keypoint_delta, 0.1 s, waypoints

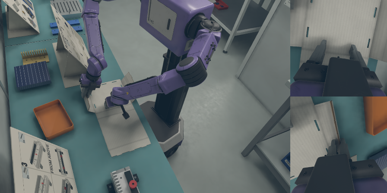R -219 924 795, -33 93 -14, -86 -36 -37, 12. L -75 951 767, -20 86 46, 92 0 40, 66. Base. Camera 1820, 7 75 66, 100 -10 0

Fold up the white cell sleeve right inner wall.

R477499491531504513537516515 L500508500496500498504500501 B500500499
